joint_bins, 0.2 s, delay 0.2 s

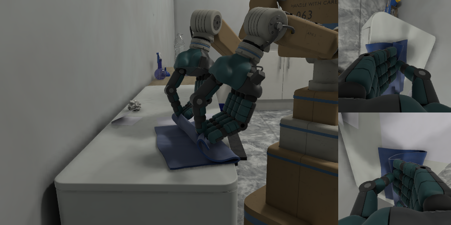R joints 46 -4 75 -5 -95 -136, 695 -102 72, 35 -2 -94, -81 49 -32, 0, tips 0 -14 179, 43 7 183, 14 7 183, -14 7 183, -43 7 183. L joints 54 4 57 17 -75 164, 779 78 75, 44 -25 -86, 74 -43 51, 0, tips 0 15 179, 43 -5 183, 14 -5 183, -14 -5 183, -43 -5 183. Torso joints 395. Camera 1286 561 292, -61 -75 -25, -77 64 -4

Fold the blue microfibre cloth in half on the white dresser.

128 128 128 128 128 128 0 128 128 128 128 128 128 128 128 128 128 128 128 128 128 128 128 128 128 128 128 128 0 128 128 128 128 128 128 128 128 128 128 128 128 128 128 128 128
